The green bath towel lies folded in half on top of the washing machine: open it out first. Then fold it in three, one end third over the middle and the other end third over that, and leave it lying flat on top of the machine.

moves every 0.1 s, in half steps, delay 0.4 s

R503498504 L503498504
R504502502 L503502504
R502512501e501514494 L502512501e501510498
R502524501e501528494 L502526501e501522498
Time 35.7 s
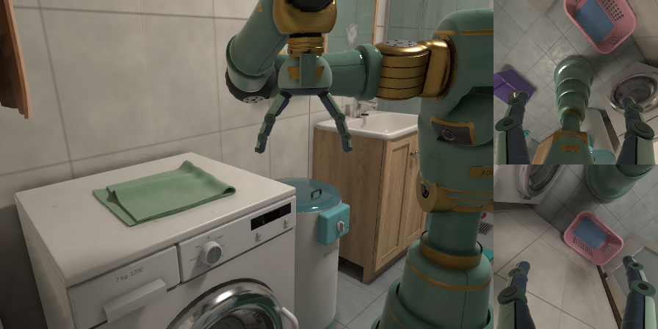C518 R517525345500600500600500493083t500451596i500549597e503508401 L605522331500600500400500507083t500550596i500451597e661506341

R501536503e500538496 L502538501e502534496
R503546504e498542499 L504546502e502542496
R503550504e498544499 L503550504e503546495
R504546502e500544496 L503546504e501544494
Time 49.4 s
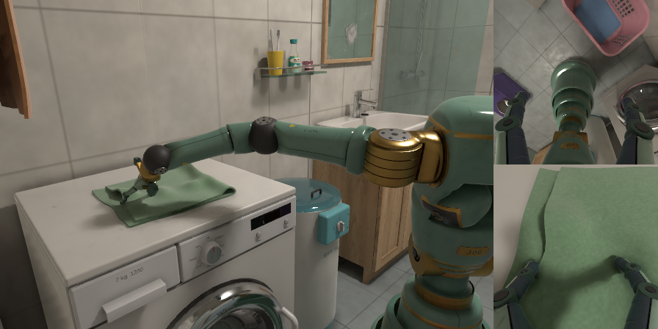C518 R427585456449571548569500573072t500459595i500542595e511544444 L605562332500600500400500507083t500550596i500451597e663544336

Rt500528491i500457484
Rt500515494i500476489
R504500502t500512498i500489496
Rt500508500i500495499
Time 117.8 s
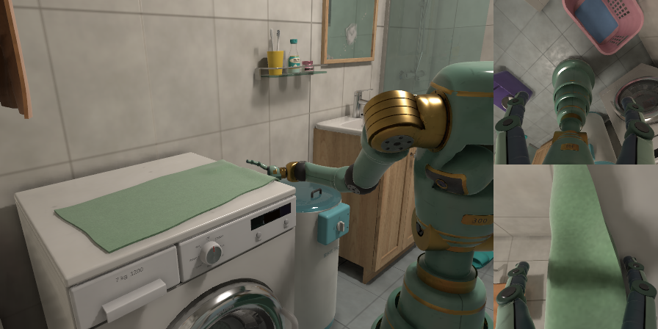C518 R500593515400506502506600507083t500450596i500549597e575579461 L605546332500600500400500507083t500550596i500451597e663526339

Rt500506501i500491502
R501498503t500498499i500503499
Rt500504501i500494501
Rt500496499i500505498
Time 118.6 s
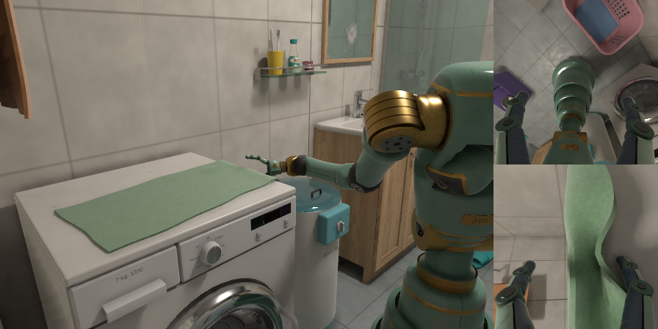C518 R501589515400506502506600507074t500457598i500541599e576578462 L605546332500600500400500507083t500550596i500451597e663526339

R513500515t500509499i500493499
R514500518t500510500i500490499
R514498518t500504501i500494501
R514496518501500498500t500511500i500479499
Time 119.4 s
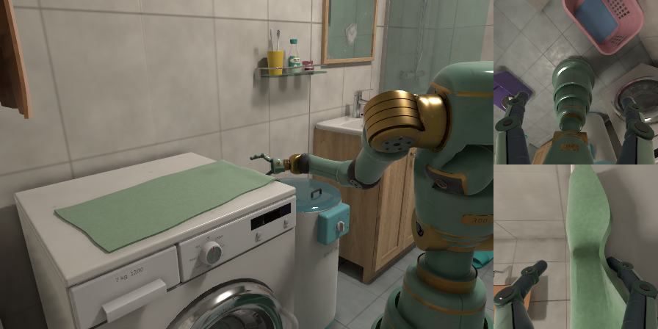C518 R504588519400506502506600506055t500467597i500533597e576576463 L605546332500600500400500507083t500550596i500451597e663526339

R505498504t500503500i500495500
R503502504501500498500t500505500i500493499
R503504504t500505500i500493500
Rt500505500i500494500
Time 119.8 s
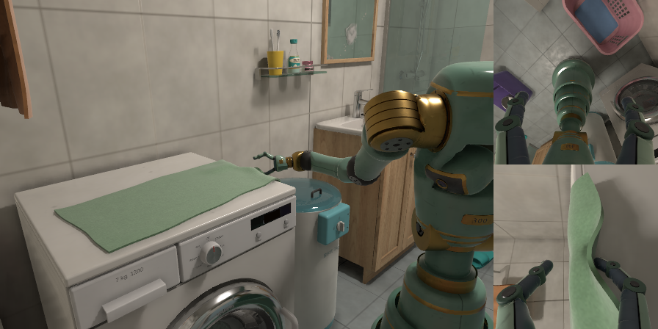C518 R507587522400508503508599509033t500474596i500518597e576574465 L605546332500600500400500507083t500550596i500451597e663526339

Rt500505500i500494500
Rt500505500i500494500
Rt500505500i500494500
Rt500505500i500494500
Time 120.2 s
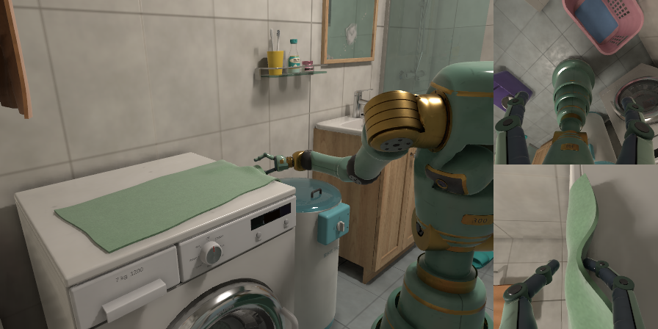C518 R507588523400509503509599510019t500480597i500510597e576573466 L605546332500600500400500507083t500550596i500451597e663526339

Rt500505500i500493499
Rt500506500i500494499
Rt500506500
Rt500507499
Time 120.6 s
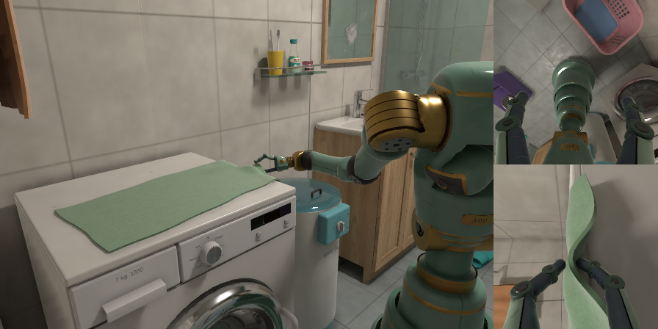C518 R507588523400509503509599510006t500487597i500503598e576573466 L605546332500600500400500507083t500550596i500451597e663526339

Rt500508499
Ri500495498
Rt500516492i500478486
Rt500525483i500465470
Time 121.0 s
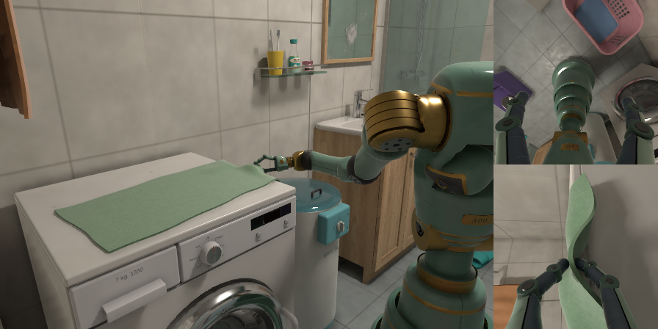C518 R507588523400509503509599510003t500489598i500503599e576573466 L605546332500600500400500507083t500550596i500451597e663526339

Rt500531475i500461456
hold
Ri500462458
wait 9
R500498500503500499500
R500496500504500497500
R501494503505500494500
R501490503509500491500
R500488500511500490500
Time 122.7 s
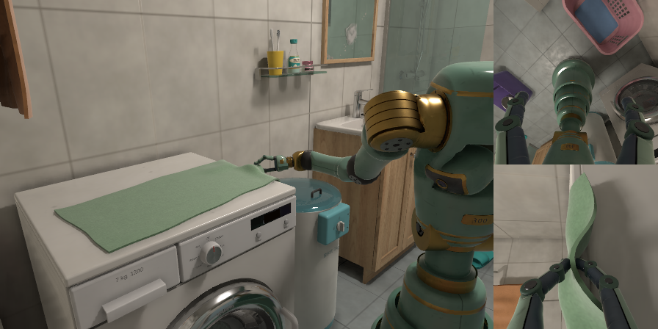C518 R507588523400509503509599511000t500491598i500502598e576573465 L605546332500600500400500507083t500550596i500451597e663526339

R498488499511500490500
R498488499511500490500
R498486499512500488500t500530476
R500486500512500488500
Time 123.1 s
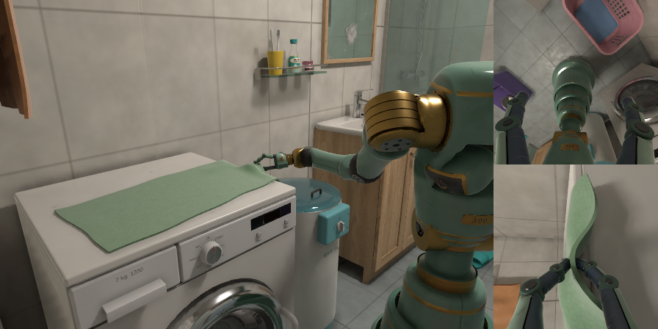C518 R507586522401515503515597517000t500491598i500502598e578572466 L605546332500600500400500507083t500550596i500451597e663526339

R500488500512500488500
R500488500512500488500
R498488499512500488500
R498490499512500488500
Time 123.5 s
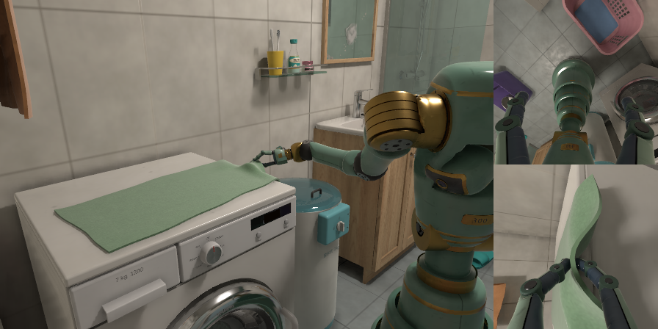C518 R507583522403523505523594525000t500491598i500502598e582571467 L605546332500600500400500507083t500550596i500451597e663526339

R498490499512500488500
R497490501512502488500
R498492499512502488500
R496490498511500490500
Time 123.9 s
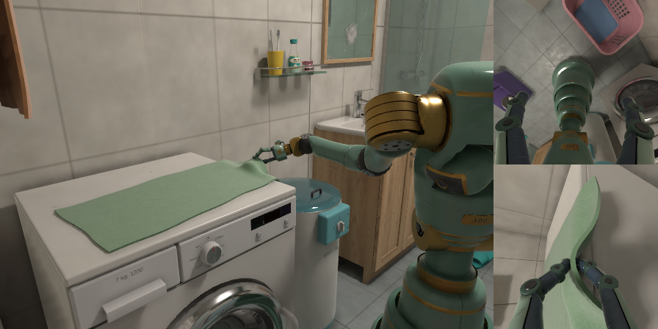C518 R506581521405531508532589534000t500492597i500502598e584568468 L605546332500600500400500507083t500550596i500451597e663526339

R497492496511500490500e504496502
R496490498512500488500e502498501
R496490498512500488500e502496501
R496490498512500488500e504494502
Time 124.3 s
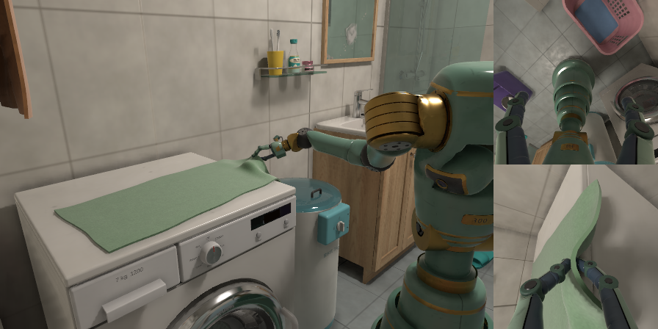C518 R506580521408537511538583541000t500492597i500502598e586566469 L605546332500600500400500507083t500550596i500451597e663526339

R497492496512500488500e504494502
R495494496512500488500t500529477e502496501
R495492496512502488500e499496502
R495492496512502488500e499498502
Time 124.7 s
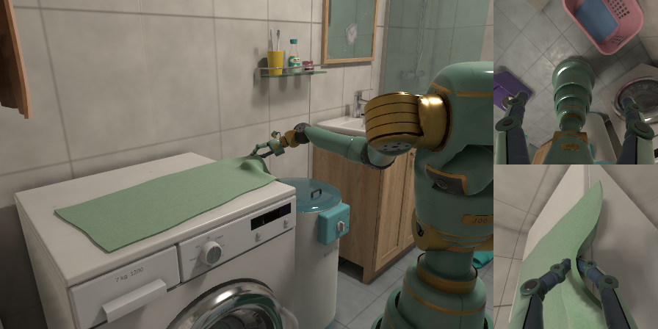C518 R505578520412544516546574549000t500492597i500502598e587564469 L605546332500600500400500507083t500550596i500451597e663526339

R495494496512500488500e499498502
R495494496512500488500e496500503
R495494497512500488500e496500500
R495494497512500488500e496500500
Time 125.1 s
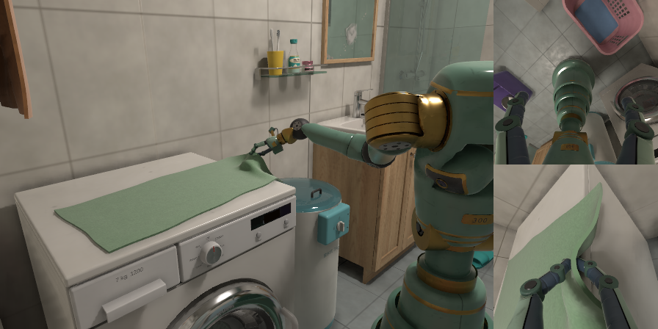C518 R504576519416550521553565555000t500492597i500502598e587564469 L605546332500600500400500507083t500550596i500451597e663526339

R495496497511500490500e496502500
R495496496512500488500e496504500
R495494496514500489500e494502499
R495494497514500489500e493502501
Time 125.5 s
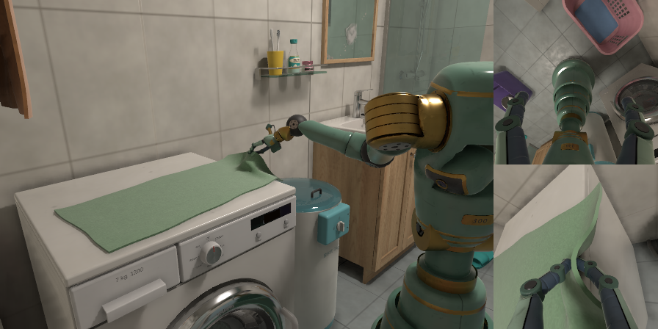C518 R503575518421555526558554561000t500492597i500502598e586563470 L605546332500600500400500507083t500550596i500451597e663526339

R495496497512500488500e491504500
R495498496512500488500e491504500
R495496497511500490500e491504500
R495496497512500488500e489506499
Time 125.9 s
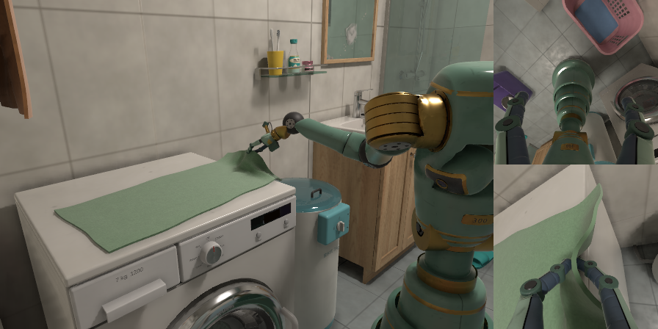C518 R502574517425559532562543566000t500492597i500502598e585564470 L605546332500600500400500507083t500550596i500451597e663526339

R495496496512502488500e489506499
R495496496512500488500e489506499
R495496493512500488500i500462457e487506498
R495498493512500488500e488506497
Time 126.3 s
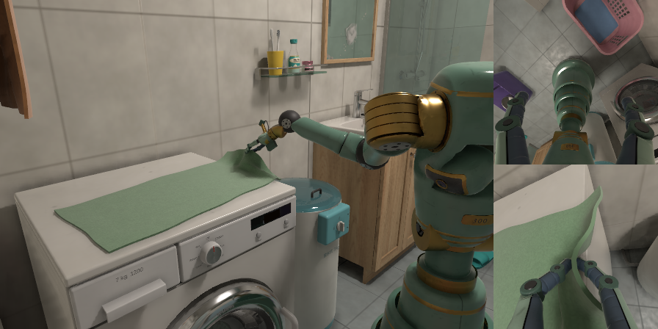C518 R500573516431562537565531569000t500492597i500502598e582565470 L605546332500600500400500507083t500550596i500451597e663526339

R494500495512500488500e488508497
R494500495512500488500e487508498
R492498494513500491500e487506498
R492498494511500490500e489502499
